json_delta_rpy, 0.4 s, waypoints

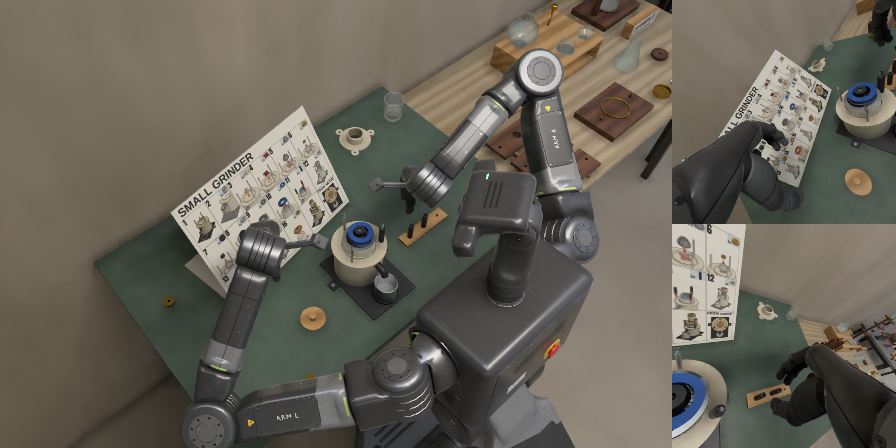R 364 -125 988, 0 0 -100, 75 -66 0, 26, tips 15 27 124, 24 67 125, 7 67 125, -10 40 66, -22 39 59. L 409 222 1051, 0 0 -100, -86 50 0, 68, tips 15 -5 124, 24 -88 125, 6 -88 125, -10 -40 66, -21 -39 60. Base. Camera -160 529 2078, 44 -37 -82, -65 -76 -1

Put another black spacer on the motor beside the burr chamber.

{"right": {"position": {"x": 3.8, "y": -82.3, "z": -102.5}, "rotation": {"roll": 0.0, "pitch": 0.0, "yaw": -14.9}, "thumb": {"thumb_x": 0.2, "thumb_y": -0.1, "thumb_z": 0.0}, "index": {"index_x": 0.0, "index_y": 0.1, "index_z": 0.0}, "middle": {"middle_x": 0.0, "middle_y": 0.1, "middle_z": 0.0}, "ring": {"ring_x": 0.0, "ring_y": -0.5, "ring_z": 0.5}, "little": {"little_x": 0.9, "little_y": -0.5, "little_z": 0.2}}, "left": {"position": {"x": 0.7, "y": -0.4, "z": 0.2}, "grip": 0.72, "thumb": {"thumb_x": -0.1, "thumb_y": -0.1, "thumb_z": 0.0}, "index": {"index_x": 0.0, "index_y": -0.2, "index_z": 0.0}, "middle": {"middle_x": 0.0, "middle_y": -0.2, "middle_z": 0.0}, "ring": {"ring_x": -0.1, "ring_y": -0.1, "ring_z": -0.6}, "little": {"little_x": 0.3, "little_y": 0.1, "little_z": 0.0}}, "base": {"forward": 0.1, "left": 0.1, "turn_left": 0.0}}
